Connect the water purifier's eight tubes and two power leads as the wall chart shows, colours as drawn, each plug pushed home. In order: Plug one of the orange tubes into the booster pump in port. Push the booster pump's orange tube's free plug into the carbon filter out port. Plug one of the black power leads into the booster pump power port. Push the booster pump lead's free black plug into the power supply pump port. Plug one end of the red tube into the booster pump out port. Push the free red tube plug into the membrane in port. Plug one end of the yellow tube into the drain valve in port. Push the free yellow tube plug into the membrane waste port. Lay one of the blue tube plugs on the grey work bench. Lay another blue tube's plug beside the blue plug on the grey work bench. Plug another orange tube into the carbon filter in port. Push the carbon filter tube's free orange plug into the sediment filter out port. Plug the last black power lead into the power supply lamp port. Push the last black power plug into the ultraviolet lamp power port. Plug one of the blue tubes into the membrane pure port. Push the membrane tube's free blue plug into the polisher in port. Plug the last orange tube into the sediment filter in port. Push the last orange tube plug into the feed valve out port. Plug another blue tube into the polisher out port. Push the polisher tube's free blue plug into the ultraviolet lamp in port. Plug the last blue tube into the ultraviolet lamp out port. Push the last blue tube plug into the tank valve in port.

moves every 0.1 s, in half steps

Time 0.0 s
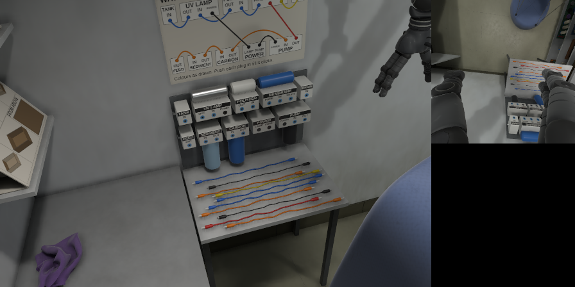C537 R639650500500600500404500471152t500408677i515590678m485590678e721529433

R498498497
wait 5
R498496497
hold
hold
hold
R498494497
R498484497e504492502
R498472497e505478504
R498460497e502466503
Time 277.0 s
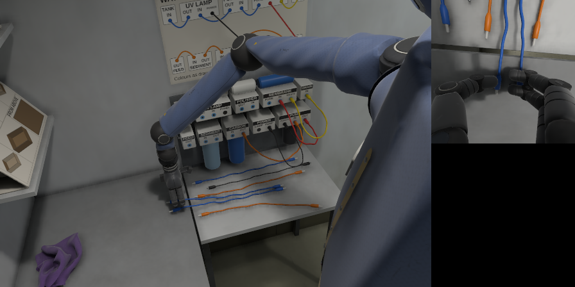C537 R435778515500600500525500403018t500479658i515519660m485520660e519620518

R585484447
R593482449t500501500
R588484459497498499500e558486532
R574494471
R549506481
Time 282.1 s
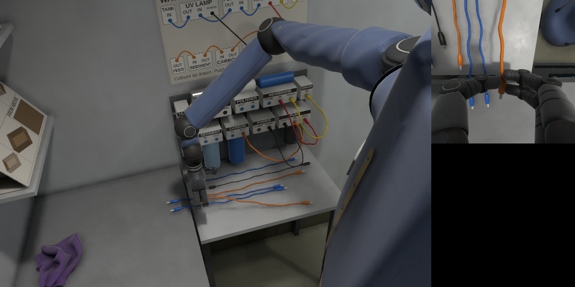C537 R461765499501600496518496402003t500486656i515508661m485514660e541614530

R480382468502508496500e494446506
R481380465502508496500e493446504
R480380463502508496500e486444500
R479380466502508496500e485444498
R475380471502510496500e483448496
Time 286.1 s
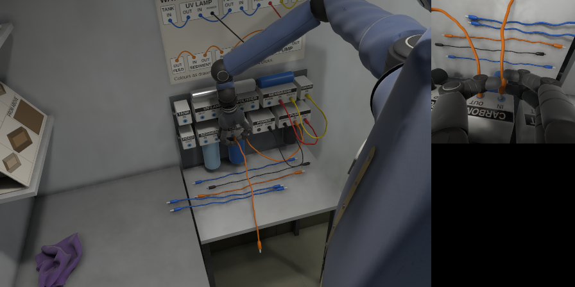C537 R502741559508599509404510475002t500486656i515508661m485514660e585594542

hold
R501496497
hold
hold
hold
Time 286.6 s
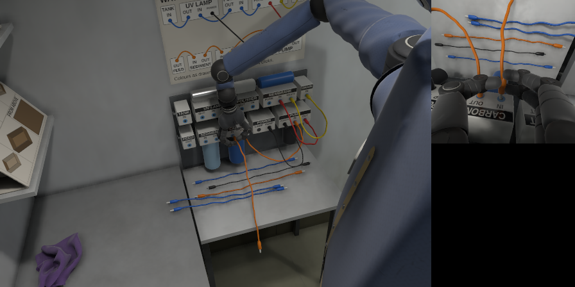C537 R502741559508599509404510475002t500486657i515508661m485513660e585594542

hold
hold
hold
hold
hold
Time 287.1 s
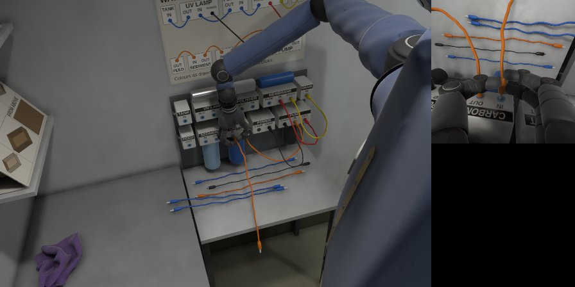C537 R502741559508599509404510475002t500486657i515508661m485513660e585594542

hold
hold
hold
hold
hold
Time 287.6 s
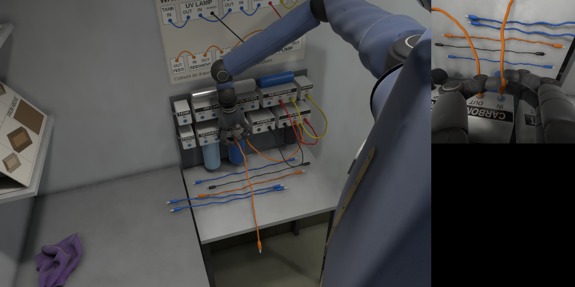C537 R502741559508599509404510475002t500486657i515508661m485513660e585594542

hold
hold
hold
R500498500497500499500
R499500503494498499500
R499500506494498499500
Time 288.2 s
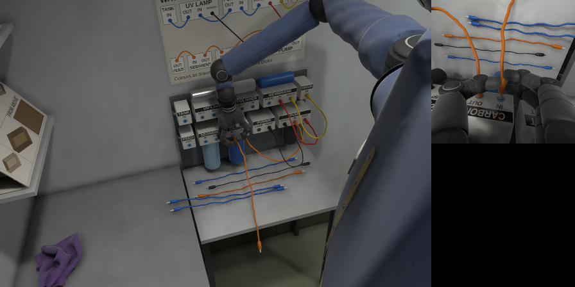C537 R502741559509599507404510474002t500486657i515508661m485513660e584595542

R499500506494498499500
R498500504496498498500
R499500503
R499500503
R502502503
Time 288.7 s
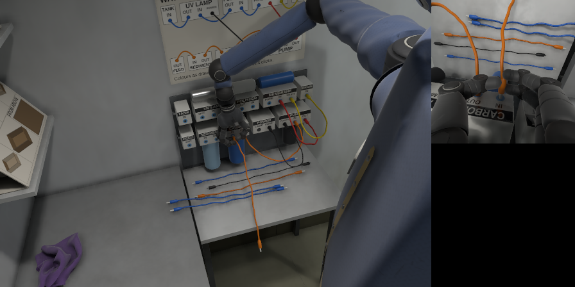C537 R501742562510599504404511473002t500486657i515508661m485513660e582595541

R502500503
R502496503
R499494503
R499494503
R498496504503500501500
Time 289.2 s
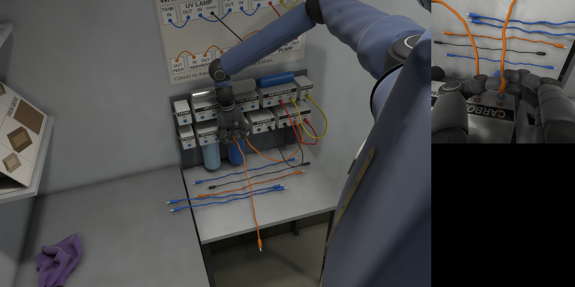C537 R501742563510599505404511473002t500486657i515508661m485513660e582596541

R497496507506500501500
R497496511507498503500
R498496513507498503500
R497496511t500513493i500487492m500487493
R497496514
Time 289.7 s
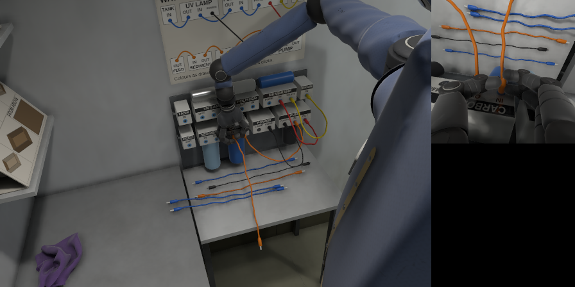C537 R500742565508599509405511472002t500485657i515508661m485513660e582596541

R497496514
R497496514
R501496497
hold
hold
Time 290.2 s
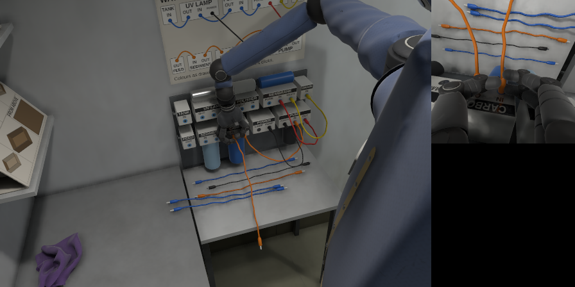C537 R501743566508599509404511472002t500485657i515508661m485512660e582596541

hold
hold
hold
R501496497
hold
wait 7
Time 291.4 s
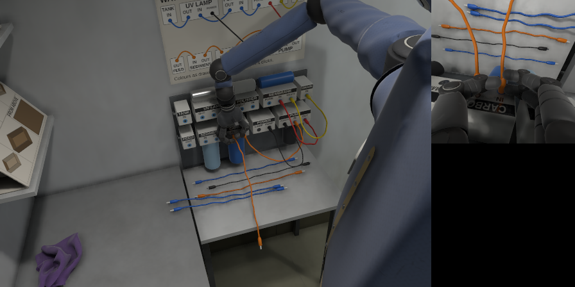C537 R501742566508599509404511472002t500485657i515508661m485512660e582596541

Rt500513493i500488492m500489494
Rt500507496i500495495m500494497
Rt500499500i500506498m500502499
Rt500494501i500511499m500506500
Ri500509499m500507501
Rt500494502i500507500m500506501
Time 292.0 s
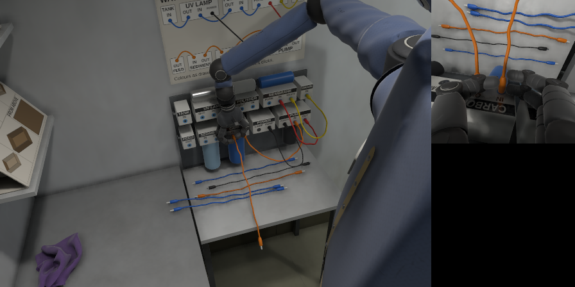C537 R500742566508599509404511472011t500482658i515515660m485516659e582596541

Rt500498501i500503500m500502501
hold
R503488493i500499500
R502470487
R503460467500496500500
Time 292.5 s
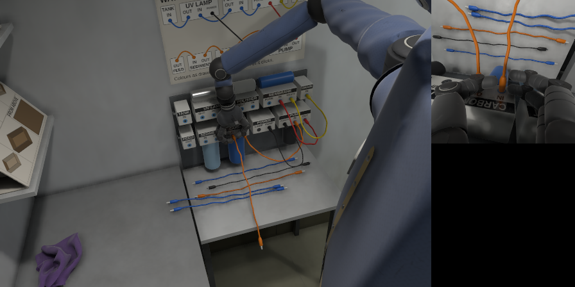C537 R501740565508599509404511472018t500479659i515519660m485519660e584595542

R512470432499482498500
R502484409497466499500t500501500
R468492407494450499500e468494498
R428500422493438497500e421494495
R398512450493432497500e399502490
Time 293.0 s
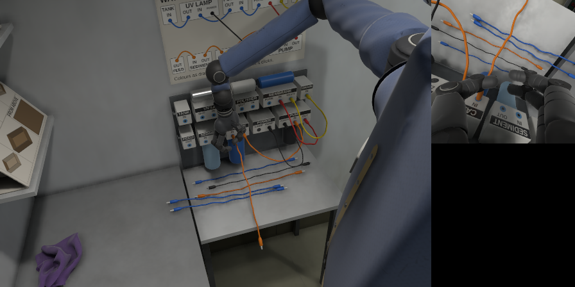C537 R496736546506599509417510445017t500480659i515519660m485519660e580592541

R393530472494430499500e394514486
R405548479496428500500e397522482
R419566473497428499500e405528477
R428580467498430501500e400542472
R431588465498436501500e413558470
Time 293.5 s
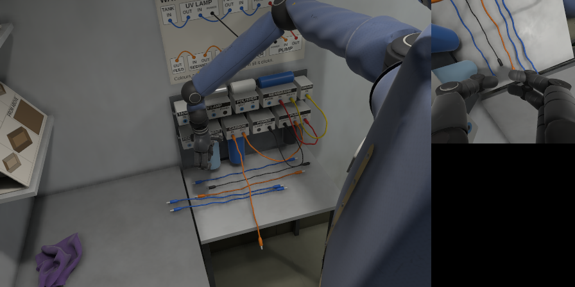C537 R468752537503600507477508403017t500480659i515519660m485519660e551598535

R435584467499446503500e437574471
R444576471499458503500e457582473
R461568479499474503500e464576476
R476558484501486502500e472556477
R488542491502494503500e478540483
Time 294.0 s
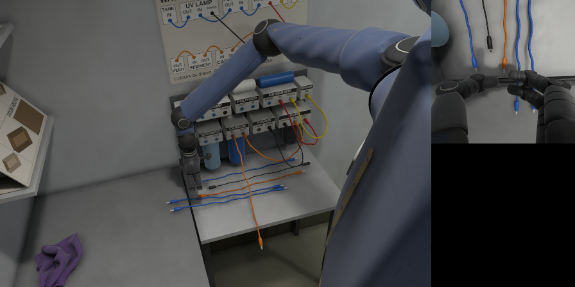C537 R454773531501600506512506401017t500480659i515519660m485519660e537615528

R497530495
R502514499
hold
hold
hold
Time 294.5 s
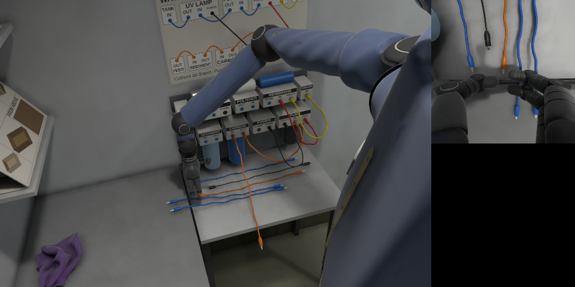C537 R453777530499600507512507401017t500480659i515519660m485519660e536618527

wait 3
R505502497
R512518500496500500500
R521532503490500499500
R528542506487502498500
R526544505487502498500
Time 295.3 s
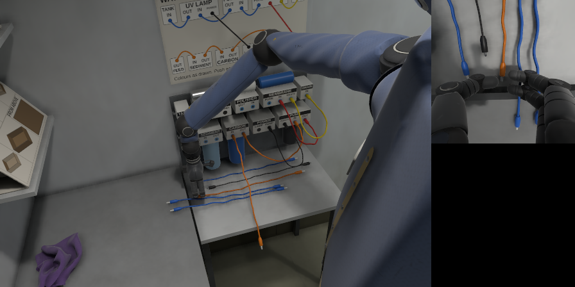C537 R457783531500600502512502401017t500480659i515519660m485519660e537623527

R523540502490500499500
R514530500493500500500
R508524497
R502516496
R502510496
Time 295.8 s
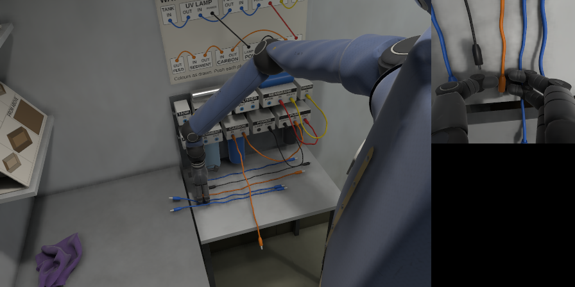C537 R461794532501600494512494401017t500480659i515519660m485519660e537629525

R501504497m500500499
R502502499
Rt500504500i500495500m500495500
hold
Rt500504500i500495500
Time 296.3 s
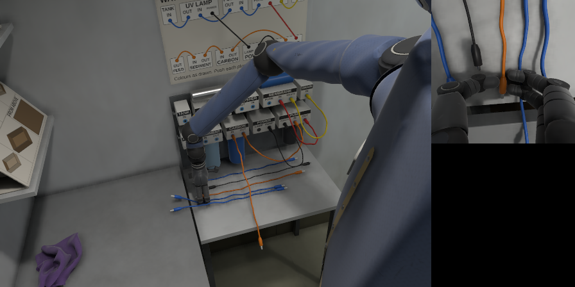C537 R461794532501600495512495401011t500483658i515516660m485516660e537630524

Rt500498501i500495500m500499500
R502502499i500495500
Ri500495500
R502500499t500498501i500494500m500501500
Rt500504499i500496498m500496499
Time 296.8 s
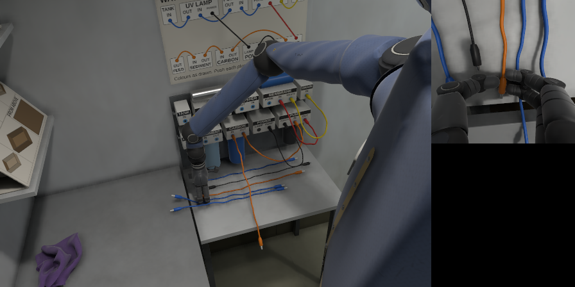C537 R461794531501600494512494401009t500482658i515512661m485515660e537630524

Rt500510495i500492495m500491496
Rt500508497i500495496m500493497
R502502499t500504499i500497498m500496499
Rt500501500i500498499m500498499
hold
